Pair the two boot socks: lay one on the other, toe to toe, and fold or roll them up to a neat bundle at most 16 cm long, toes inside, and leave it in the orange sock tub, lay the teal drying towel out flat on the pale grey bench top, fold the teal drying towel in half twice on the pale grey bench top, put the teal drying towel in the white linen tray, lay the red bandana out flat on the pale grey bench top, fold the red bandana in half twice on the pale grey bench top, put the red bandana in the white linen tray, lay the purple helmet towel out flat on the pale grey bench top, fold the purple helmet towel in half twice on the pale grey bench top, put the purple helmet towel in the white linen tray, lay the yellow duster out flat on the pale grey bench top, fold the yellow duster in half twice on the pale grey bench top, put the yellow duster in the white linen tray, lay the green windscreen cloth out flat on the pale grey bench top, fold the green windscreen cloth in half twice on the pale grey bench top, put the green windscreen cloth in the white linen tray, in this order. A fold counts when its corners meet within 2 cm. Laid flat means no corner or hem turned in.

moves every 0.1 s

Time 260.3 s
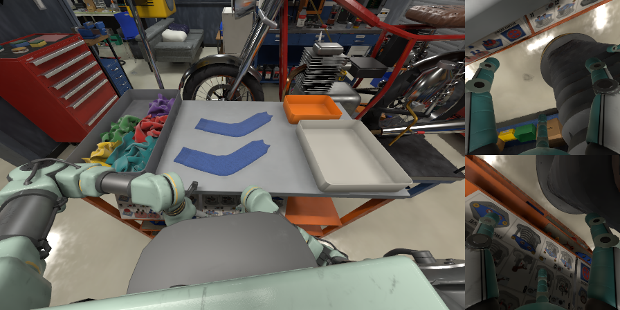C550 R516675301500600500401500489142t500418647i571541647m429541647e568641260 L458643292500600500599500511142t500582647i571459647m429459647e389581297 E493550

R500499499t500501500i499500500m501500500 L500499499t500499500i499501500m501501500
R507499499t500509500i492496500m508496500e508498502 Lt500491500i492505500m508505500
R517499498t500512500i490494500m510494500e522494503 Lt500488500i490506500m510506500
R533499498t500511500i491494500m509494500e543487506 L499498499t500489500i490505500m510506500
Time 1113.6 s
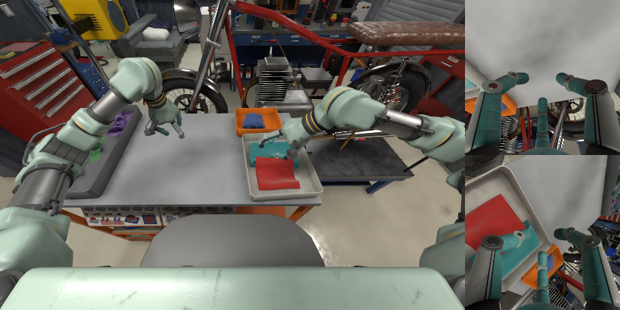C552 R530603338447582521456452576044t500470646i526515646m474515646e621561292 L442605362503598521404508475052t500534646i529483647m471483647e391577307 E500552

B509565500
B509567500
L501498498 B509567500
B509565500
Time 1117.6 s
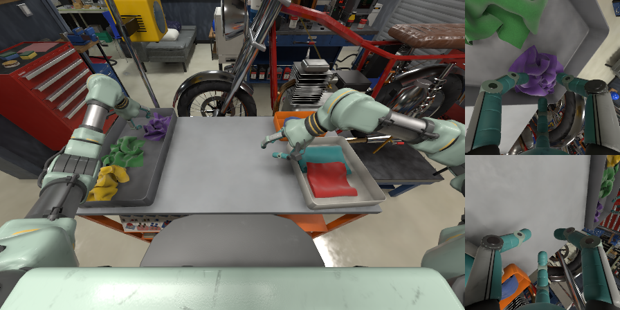C552 R532603338448582524451448570044t500470646i526515646m474515646e624562290 L389620396490589544415470543052t500534646i529483647m471483647e394589302 E500552

hold
L498498499500504502500t500499500i498502500m503501500
L496499501500508504500t500493498i491505497m509505497
L492500502499513507500t500498500i497502499m503502499
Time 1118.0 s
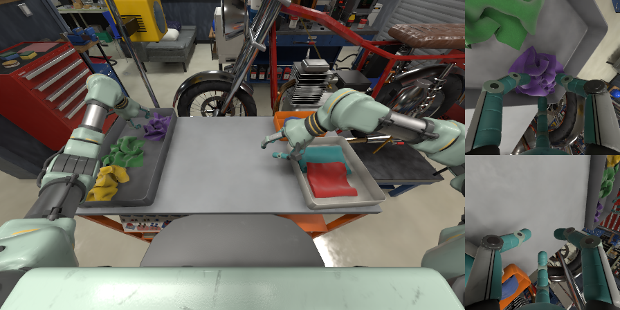C552 R532603338448582524451448570044t500470646i526515646m474515646e624562290 L389620397490589545418468547042t500530645i525486645m475486645e394589302 E500552

L491503503499516509500t500492498i490506497m510506497
L490505505499519511500t500501502i503498502m497498502
L491508506499520512500t500502501
L492510506499520512500
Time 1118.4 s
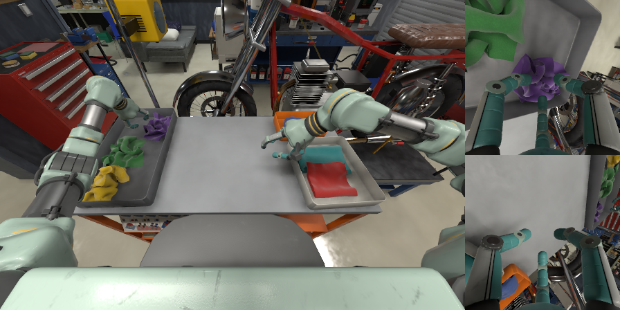C552 R532603338448582524451448570044t500470646i526515646m474515646e624562290 L385622399489588545434459563043t500530647i525485646m475485647e393587303 E500552

L494512506499520512500
L496514506499520511500
L497515507499520512500
L499519508499520512500
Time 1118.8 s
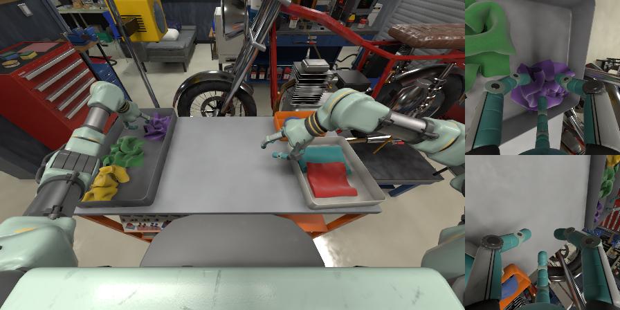C552 R532603338448582524451448570044t500470646i526515646m474515646e624562290 L384628401488588547455453576046t500531647i527484647m473485647e394587303 E500552

L500521509499520512500
L501520508499517510500
L502516505499513508500
L501509502
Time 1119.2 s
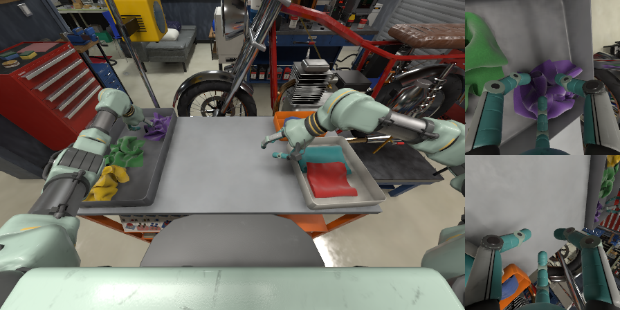C552 R532603338448582524451448570044t500470646i526515646m474515646e624562290 L384634404487587548476451584046t500531647i527484647m473485647e396587305 E500552

hold
hold
hold
hold
L500504501
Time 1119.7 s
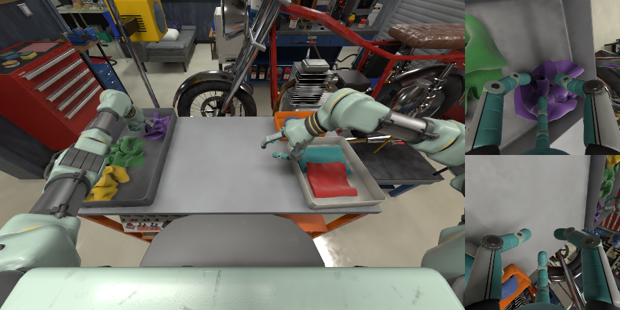C552 R532603338448582524451448570044t500470646i526515646m474515646e624562290 L384635404487587548477450584046t500531647i527484647m473485647e397587305 E500552

L500509503
L501514504
L501514503
L501510501
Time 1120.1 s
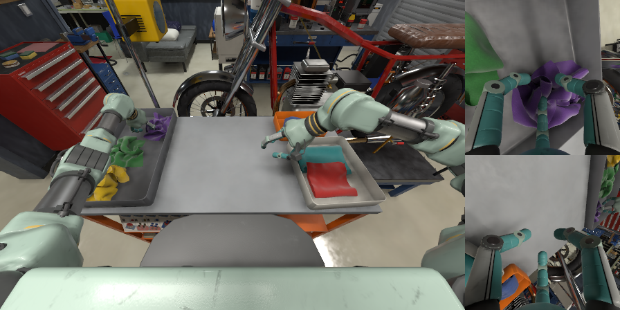C552 R532603338448582524451448570044t500470646i526515646m474515646e624562290 L384640406487587548477451584046t500531647i527484647m473485647e399587307 E500552

L500505500
hold
L501499498
hold
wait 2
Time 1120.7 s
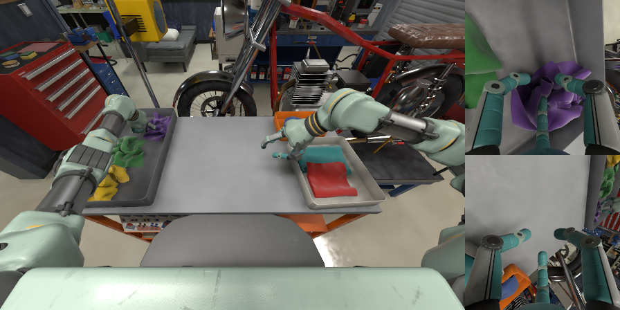C552 R532603338448582524451448570044t500470646i526515646m474515646e624562290 L384641406487587548477450584046t500531647i527484647m473485647e400587308 E500552

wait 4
Lt500495500i495503500m505503500
hold
Lt500495500i495503500m505503500
Lt500495500i495503500m505503500
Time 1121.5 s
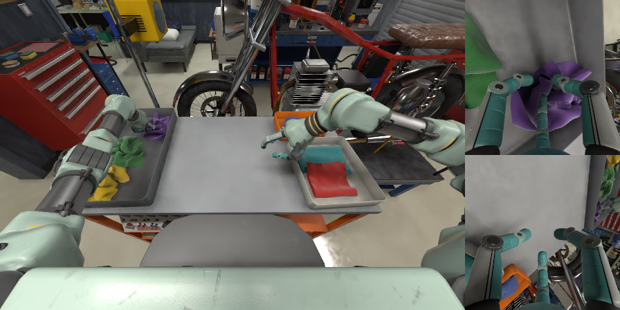C552 R532603338448582524451448570044t500470646i526515646m474515646e624562290 L384641406487587548477450584035t500526647i522487647m478487647e400587308 E500552

Lt500495500i495503500m505503500
Lt500495500i495503500m505503500
Lt500495500i495503500m505503500
Lt500495500i495503500m505503500
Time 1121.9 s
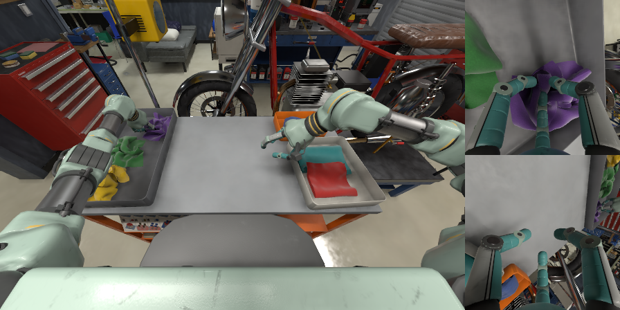C552 R532603338448582524451448570044t500470646i526515646m474515646e624562290 L384641406487587548477450584022t500520647i516490647m484491647e400587308 E500552

Lt500495500i495503500m505503500
Lt500495500i495503499m505503499
L501498497t500495500i495503499m506503499
Lt500495500i495503500m505503500
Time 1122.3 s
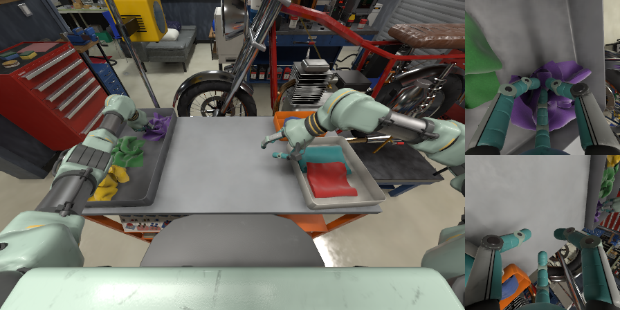C552 R532603338448582524451448570044t500470646i526515646m474515646e624562290 L384641406487587548477450584010t500514647i511494647m489494647e400587308 E500552

Lt500495500i496503500m505503500
Lt500495500i495503500m505503500
Lt500495500i495503499m505503499
Lt500495500i494503499m506503499
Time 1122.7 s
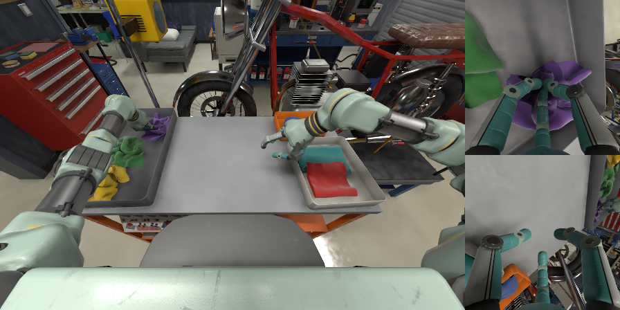C552 R532603338448582524451448570044t500470646i526515646m474515646e624562290 L384641406487587548477450584003t500509648i509495648m492496648e400587307 E500552

Lt500494500i493504499m507504499
Lt500493499m503502499
Lt500492496i489506494m510506494
Lt500482490i478512485m522512485
Lt500475484i470518476m531517476
Lt500473483i468519474m533518474
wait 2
